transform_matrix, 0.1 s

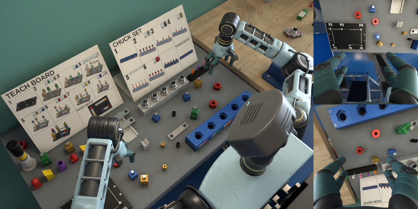R 468 -371 185, 0 0 -100, 22 97 0, 88, tips 19 -51 131, 19 53 131, -19 53 131, -19 -53 131. L 330 264 287, 0 0 -100, 2 -100 0, 88, tips 19 52 131, 19 -53 131, -19 -53 131, -19 53 131. Base. Camera -24 393 1119, 44 -37 -82, -64 -77 0
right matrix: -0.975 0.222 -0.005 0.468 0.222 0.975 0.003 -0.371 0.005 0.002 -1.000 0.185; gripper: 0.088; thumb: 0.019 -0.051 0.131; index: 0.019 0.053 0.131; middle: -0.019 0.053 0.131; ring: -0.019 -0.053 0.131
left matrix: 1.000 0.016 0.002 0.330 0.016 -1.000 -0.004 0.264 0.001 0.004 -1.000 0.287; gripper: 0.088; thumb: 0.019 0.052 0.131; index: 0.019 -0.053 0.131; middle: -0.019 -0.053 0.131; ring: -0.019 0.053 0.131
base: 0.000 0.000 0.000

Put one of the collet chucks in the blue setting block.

right matrix: -0.975 0.223 0.000 0.512 0.223 0.975 -0.002 -0.340 -0.001 -0.002 -1.000 0.163; gripper: 0.068; thumb: 0.019 -0.040 0.131; index: 0.019 0.042 0.131; middle: -0.019 0.042 0.131; ring: -0.019 -0.042 0.131
left matrix: 1.000 0.029 0.000 0.316 0.029 -1.000 -0.002 0.303 0.000 0.002 -1.000 0.239; gripper: 0.068; thumb: 0.019 0.040 0.131; index: 0.019 -0.042 0.131; middle: -0.019 -0.042 0.131; ring: -0.019 0.042 0.131
